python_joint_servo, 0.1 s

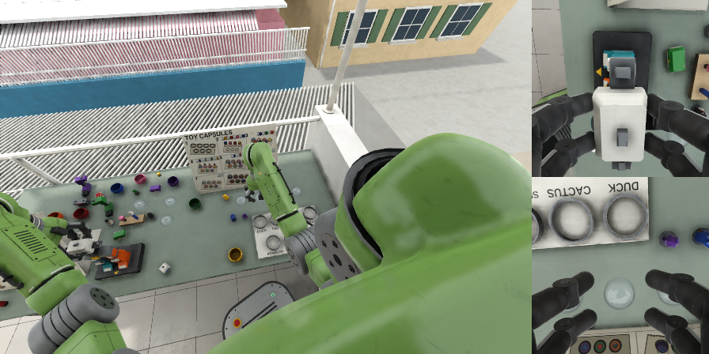R joints 7 -23 60 72 127 139 55, 444 -241 139, 0 0 -100, 43 90 0, 41, tips 18 -29 147, 18 28 146, -18 29 147, -18 -29 147. L joints 19 14 48 51 118 150 -103, 558 357 225, 0 -1 -100, 92 -39 0, 35, tips 19 25 146, 18 -27 146, -18 -26 146, -18 25 146. Torso joints 831. Base. Camera 94 -39 847, 48 -32 -82, -55 -84 0
right.servo_j([0.119, -0.400, 1.041, 1.252, 2.209, 2.430, 0.967])
right.gripper.move(0.041)
right.move_thumb(0.018, -0.029, 0.147)
right.move_index(0.018, 0.028, 0.146)
right.move_middle(-0.018, 0.029, 0.147)
right.move_ring(-0.018, -0.029, 0.147)
left.servo_j([0.326, 0.253, 0.841, 0.887, 2.064, 2.623, -1.805])
left.gripper.move(0.035)
left.move_thumb(0.019, 0.025, 0.146)
left.move_index(0.018, -0.027, 0.146)
left.move_middle(-0.018, -0.026, 0.146)
left.move_ring(-0.018, 0.025, 0.146)
torso.move(0.831)
base.move(0.000, 0.000, 0.000)

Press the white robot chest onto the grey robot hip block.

right.gripper.move(0.042)
right.move_index(0.018, 0.029, 0.146)
right.move_middle(-0.018, 0.028, 0.147)
right.move_ring(-0.018, -0.029, 0.146)
left.servo_j([0.326, 0.251, 0.844, 0.886, 2.062, 2.625, -1.806])
left.gripper.move(0.020)
left.move_thumb(0.019, -0.003, 0.134)
left.move_index(0.018, 0.013, 0.127)
left.move_middle(-0.018, 0.013, 0.127)
left.move_ring(-0.018, -0.013, 0.127)
